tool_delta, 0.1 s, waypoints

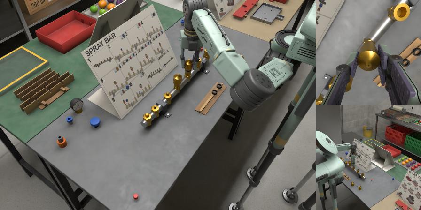R 130 707 860, 0 100 0, 100 0 4, 32. Base. Camera 830, 0 75 67, 100 0 0

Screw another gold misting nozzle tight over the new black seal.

R500501510500500502490 B500500500
